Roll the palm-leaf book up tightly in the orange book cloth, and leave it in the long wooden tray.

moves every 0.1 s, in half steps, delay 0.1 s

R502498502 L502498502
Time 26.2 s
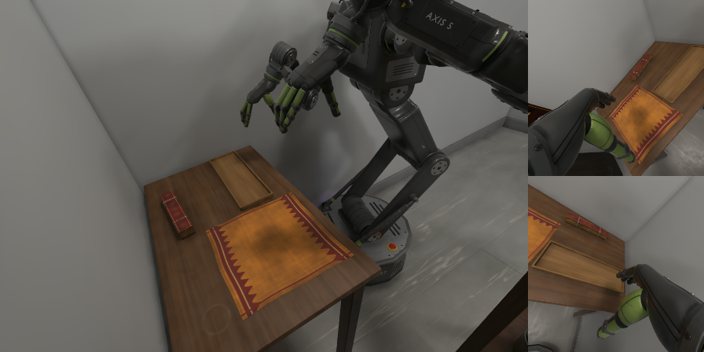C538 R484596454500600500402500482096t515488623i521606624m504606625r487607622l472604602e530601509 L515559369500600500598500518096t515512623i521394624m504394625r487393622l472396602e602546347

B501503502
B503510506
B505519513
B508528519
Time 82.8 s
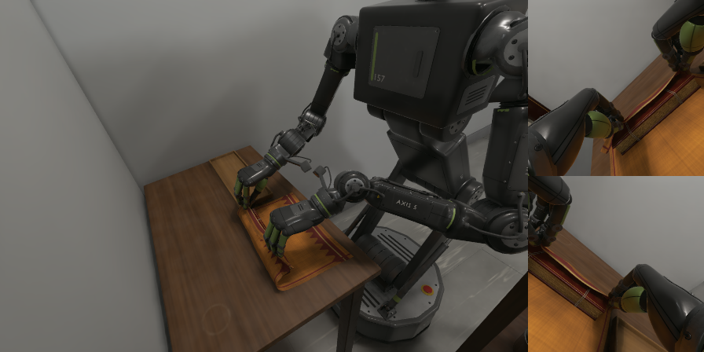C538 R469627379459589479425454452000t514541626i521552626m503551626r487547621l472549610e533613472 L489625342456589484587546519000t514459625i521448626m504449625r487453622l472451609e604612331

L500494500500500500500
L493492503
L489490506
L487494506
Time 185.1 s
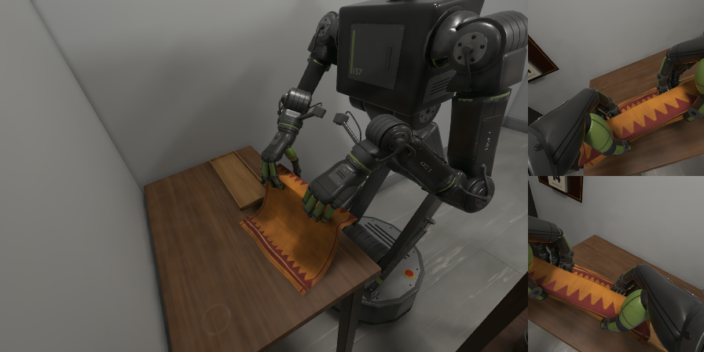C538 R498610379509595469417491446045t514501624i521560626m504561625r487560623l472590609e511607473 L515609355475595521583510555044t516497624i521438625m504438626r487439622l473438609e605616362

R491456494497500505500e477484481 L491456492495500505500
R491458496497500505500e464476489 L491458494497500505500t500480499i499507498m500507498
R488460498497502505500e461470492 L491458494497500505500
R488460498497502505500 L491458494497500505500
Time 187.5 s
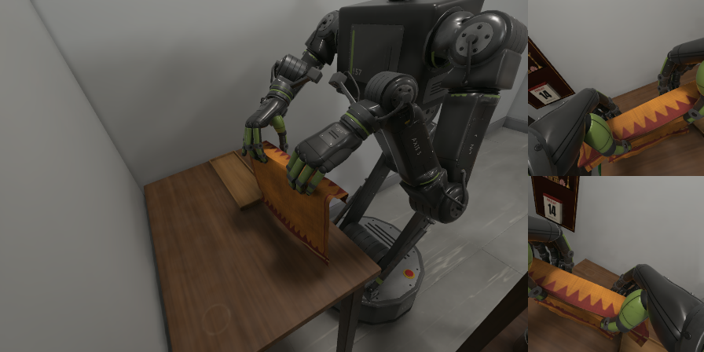C538 R491585375498592462418477448045t515501624i521560626m504561625r487560623l472590609e495593465 L508584350465593514582523553044t515497624i521438626m504438626r487439622l473438609e584610352

hold
hold
hold
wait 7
R502500502 L502500502
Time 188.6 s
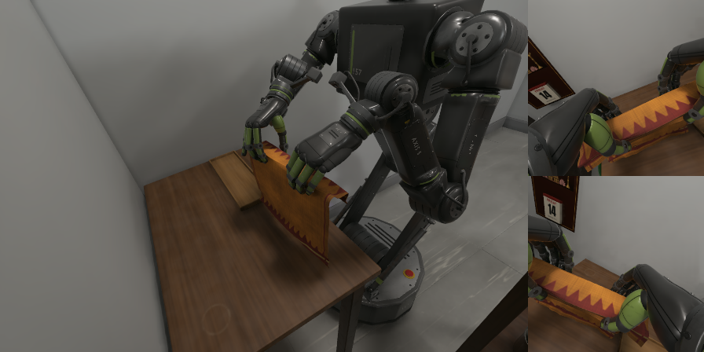C538 R491585375498592462418477448045t515501624i521560626m504561625r487560623l472590609e495593465 L508584350465593514582523553044t515497624i521438626m504438626r487439622l473438609e583610352

R502502502 L502504502
R502508502 L500508502
R500516500 L498514500
R493520495 L491520494t501479499
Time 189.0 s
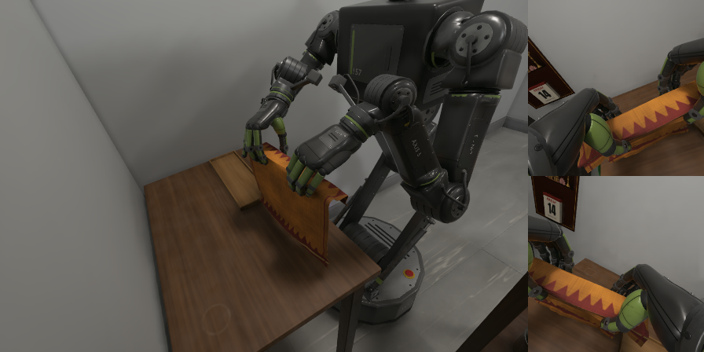C538 R491586375498592462418476448045t515501624i521561626m504561625r487560623l472590609e495593466 L508586350465593514582523553044t515497624i521438626m504438626r487439622l473438609e585611352

R485524491 L484522491
R478524487502502498500i500491497 L476522485500500498500
R474524485503502496500 L473524482503500496500
R473522482501500496500 L473526480
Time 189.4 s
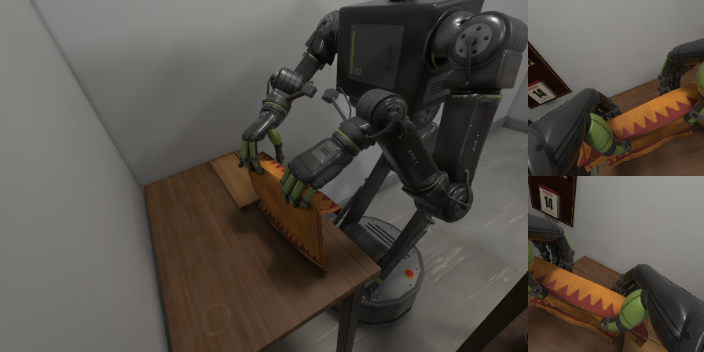C538 R487592372499593463418478448045t515501624i521561626m504561625r487560623l472590609e496595467 L503591347466593514582522552044t515497624i521438626m504438626r487439622l473438609e587612353

R473526484501500496500 L473526480503498496500
R473526484 L475526483
R473528484503502496500 L474528485503500496500
R475528483503502496500 L474528485503500496500
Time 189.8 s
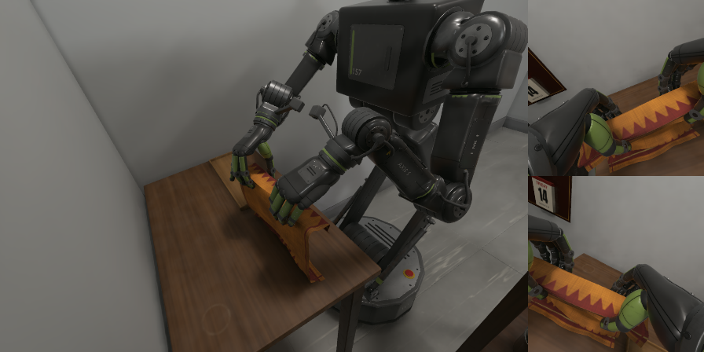C538 R480599368501593464417481448045t515501624i521561626m504561625r487560623l472590609e497595466 L497598343468593516583519553044t515497624i521438626m504438626r487439622l473438609e586612353

R473526482501500496500 L475528483503498496500
R475528483501500496500e495492493 L475528483503498496500
R476528485503502496500 L474526485503500496500
R476528485503502496500 L474526485503500496500
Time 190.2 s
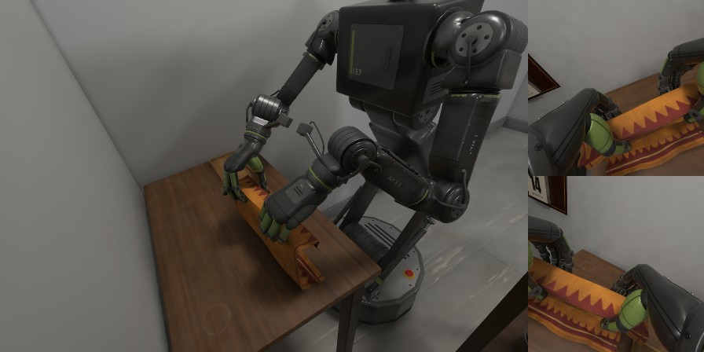C538 R474606364504594466416485447045t515501624i521561626m504561625r487560623l472590609e496594465 L491605338471594518583515553044t515497624i521438626m504438626r487439622l473438609e585611353

R475526483 L473526482501498496500
R473526482501500496500 L473526482501498496500
R474528485503500496500 L474524485503500496500
R474528487503502496500 L473524484503500496500
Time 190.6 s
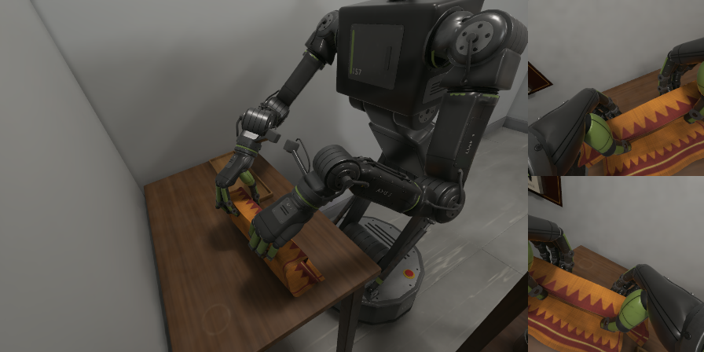C538 R468613360508594468416489447045t515501624i521561626m504561625r487560623l472590609e496593462 L485612334474595520584512553044t515497624i521438626m504438626r487439622l473438609e582610352

R472528486501502496500 L471526484503498496500
R473526484501502496500 L471526482503498496500
R473526484503502496500 L473526482503500496500
R473526484503500496500 L473524484503500496500e479484482
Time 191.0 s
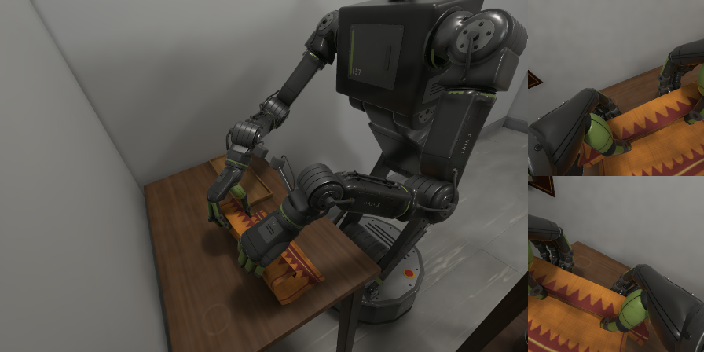C538 R462619356510595470415493448045t515501624i521561626m504561625r487560623l472590609e497592458 L478618330477595522585508553044t515497624i521438626m504438626r487439622l473438609e577608351

R473526484503500496500 L473526484503498495500e481480474
R473524482503502496500 L473524482503498496500
R473522482 L473520484503498496500
R476520487500500498500 L474520487
